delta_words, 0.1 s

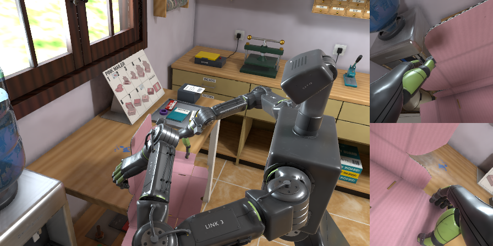R 7 806 1065, -5 99 -13, -98 -2 21, 71, tips 16 4 124, 21 89 126, 4 90 125, -12 90 122, -27 91 109. L -117 659 722, 9 98 15, 100 -9 -2, 0, tips 64 -96 79, 23 -80 104, 5 -84 111, -13 -79 106, -31 -69 91. Base. Camera 1644, 3 52 86, 100 -5 0

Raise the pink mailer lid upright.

R right 1 down 4 tipaway 0 close 1t499500500i500500500m500500501r500500500l500502499 L left 27 up 1 away 10 tipaway 2 ccw 4 tipleft 4 open 1t500500499i500499500m500501501 B500500500
